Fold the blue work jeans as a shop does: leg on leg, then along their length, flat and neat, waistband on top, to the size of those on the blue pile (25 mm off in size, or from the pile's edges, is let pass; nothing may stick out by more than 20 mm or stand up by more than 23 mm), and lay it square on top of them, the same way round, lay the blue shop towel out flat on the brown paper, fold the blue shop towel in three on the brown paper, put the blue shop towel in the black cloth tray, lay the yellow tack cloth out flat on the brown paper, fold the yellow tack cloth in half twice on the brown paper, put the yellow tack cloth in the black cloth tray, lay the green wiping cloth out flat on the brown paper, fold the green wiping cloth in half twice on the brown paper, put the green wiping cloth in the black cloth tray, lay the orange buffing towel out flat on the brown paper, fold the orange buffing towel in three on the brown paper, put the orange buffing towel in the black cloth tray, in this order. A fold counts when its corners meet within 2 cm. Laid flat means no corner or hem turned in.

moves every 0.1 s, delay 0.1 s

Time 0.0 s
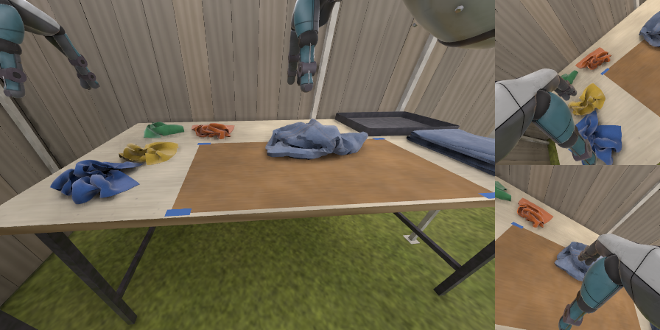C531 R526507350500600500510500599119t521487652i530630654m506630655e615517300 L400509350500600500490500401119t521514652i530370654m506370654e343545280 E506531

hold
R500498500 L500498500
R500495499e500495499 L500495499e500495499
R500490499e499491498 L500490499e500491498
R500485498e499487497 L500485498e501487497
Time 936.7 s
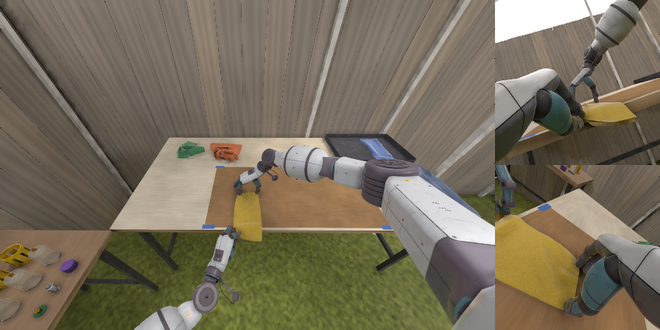C542 R500684400499600500400499496073t523512653i530607655m506603655e595587329 L486686340534558574500579438000t518452653i530438655m506436654e388649205 E500542

Rt499498500i500501500m500502500
R502503503t499493500i500505500m500507500
R502504504t499487500i500509500m500513500
R501504503t499487500i500509500m500512500
R500503503t498488499i500508499
R501503503t498491499i500505499m500503500
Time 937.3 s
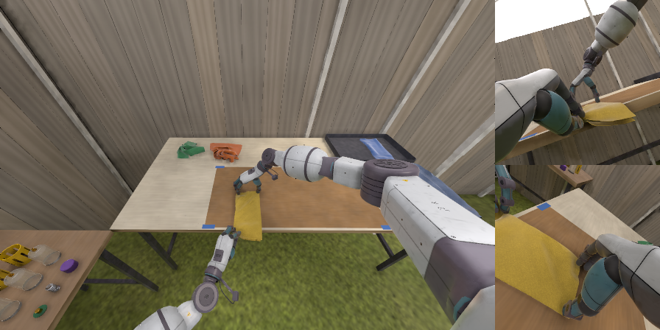C542 R500684402499600500400499496091t522504654i530615655m506615655e594587329 L486686340534558574500579438000t518452653i530438655m506436654e388650205 E500542

Rt498493499i500504499m500502500
hold
Ri500499500m500502500
hold
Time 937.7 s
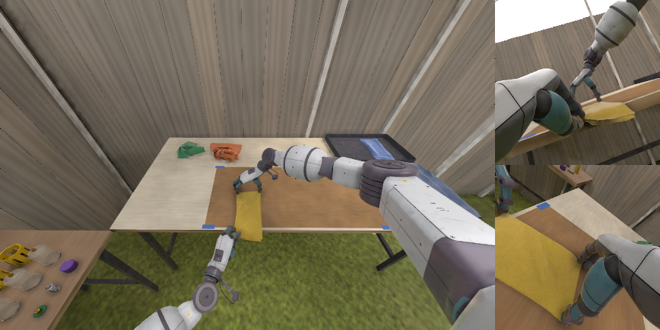C542 R500685402499600500400499496103t521495653i530619654m506617654e594588329 L486686340534558574500579438000t518452653i530438655m506436654e388649205 E500542

Rt500499500
Rt500501500m499502500
hold
Rt500502500
Ri500499501
Rt500503501
Rm500501501
Rt500503501i500498500
Rt500503501i499500500m500500501
Rt500506501i500498500m500498500
Rt500509501i500496501m500497500
Rt500510501i500495501m500496500
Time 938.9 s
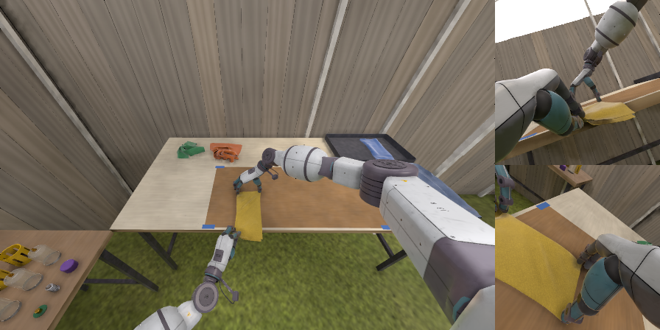C542 R500684402499600500400499496101t521498654i530618655m506618655e594587329 L486686340534558574500579438000t518452653i530438655m506436654e388649205 E500542

hold
Rt500505500i500498500
Rt500502500i500500499
Rt500501500
hold
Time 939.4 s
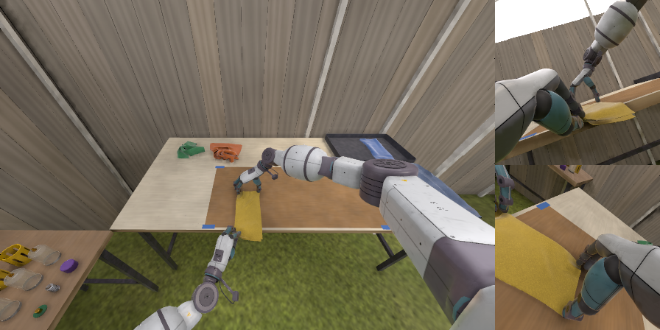C542 R500684402499600500400499496092t521503654i530615655m506615655e594587330 L486686340534558574500579438000t518452653i530438655m506436654e388649205 E500542

Rt500500499
R500500500
R500494501
R500488501i500499500m500498500
R500485500
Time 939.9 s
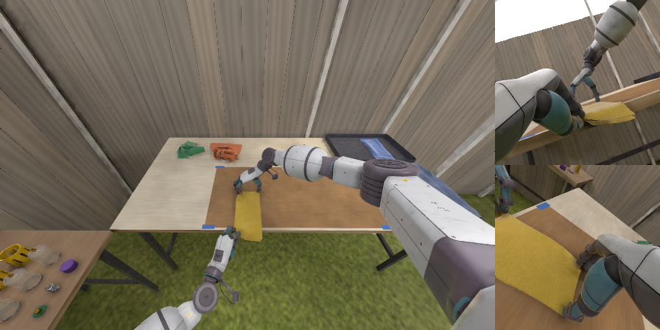C542 R500684402499600500400499496091t521503653i530615655m506615655e594587329 L486686339534558574500579438000t518452653i530438655m506436654e388649204 E500542

R500487499t500497500i500501500m500501500
R500487499t500495500i500503500m500504500e504490501
R500490500
Ri500502500
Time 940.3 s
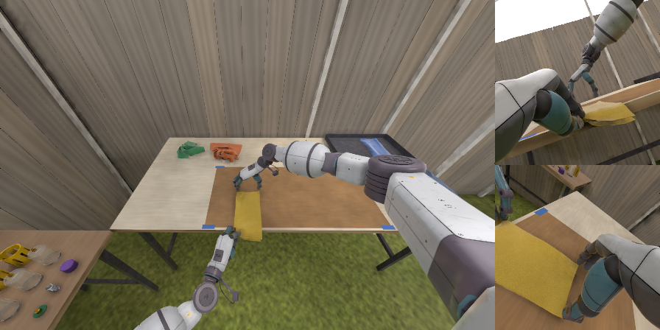C542 R500677402499600500400499496094t521501653i530616655m506615655e596583330 L486686339534558574500579438000t518452653i530438655m506436654e388649205 E500542

R500502499
Rm500501500
hold
hold
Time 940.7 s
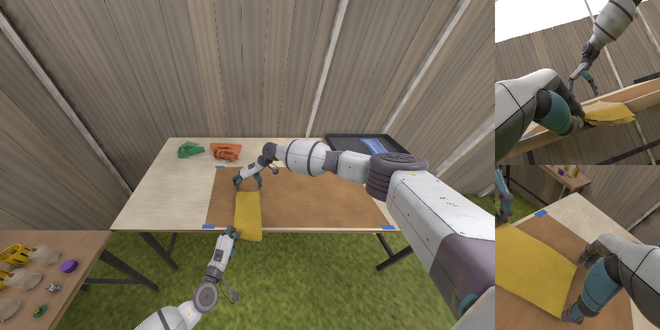C542 R500676402499600500400499496099t521498653i530617655m506617655e597582330 L486686340534558574500579438000t518452653i530438655m506436654e388649205 E500542

hold
R500501499
hold
hold
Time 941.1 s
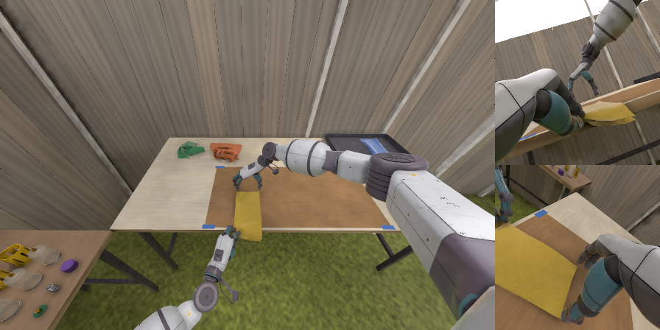C542 R500676402499600500400499496099t521498653i530617655m506618655e597582330 L486686340534558574500579438000t518452653i530438655m506436654e388650205 E500542

R500501500
hold
R501499497500501500500t500498500i500502500m500502500
R506494485500506502500t500495500i500505500m500505500
R511488473501511503500t500493500i500506500m500507500
R514485467501512504500i500505500e545483481
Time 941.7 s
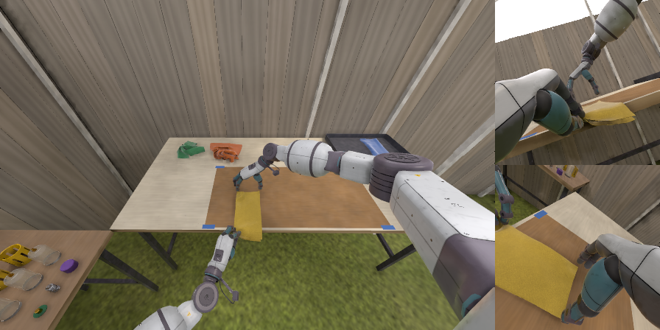C542 R501675399498600500400498500104t521496653i530620655m506620655e601581328 L486686339535558574500579438000t518452653i530438655m506436654e389649204 E500542

R513484466501512505500
R512486467500512505500
R511487468500512505500e534480481
R511485469500512504500
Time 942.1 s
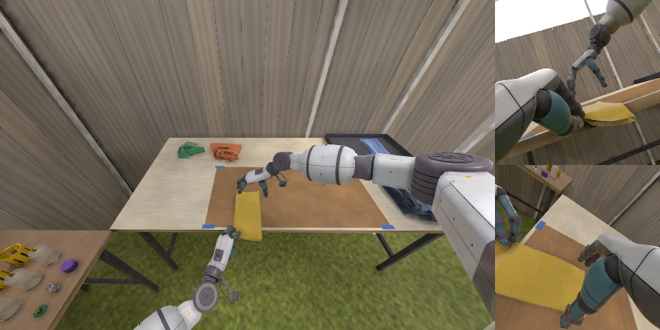C542 R506669385492600503402492519114t521491653i530625655m505625655e619574320 L486686340535558574499579438000t518452653i530438655m506436654e388649205 E500542

R511486469500512504500
R509493472501512506500
R507498476502511507500e526509474
R506500478503511507500
